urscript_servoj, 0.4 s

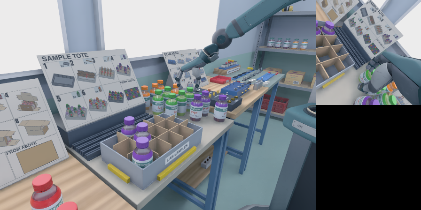R joints 49 10 119 15 1, 403 -376 171, 0 1 -100, 64 -76 0, 50, tips 15 14 124, 21 79 125, 5 80 126. Torso joints 610. Base. Camera 888 293 412, -42 -83 -37, -90 44 3
servoj([0.8618, 0.1743, 2.0703, 0.2540, 0.0114])
rq_move(122)
set_thumb([0.015, 0.014, 0.124])
set_index([0.021, 0.079, 0.125])
set_middle([0.005, 0.080, 0.126])
set_torso([0.610])
set_base([0.000, 0.000, 0.0000])

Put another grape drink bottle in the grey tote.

servoj([1.0365, 0.1386, 2.1292, 0.2269, 0.0059])
set_thumb([0.015, 0.015, 0.124])
set_base([0.000, 0.000, 0.0003])
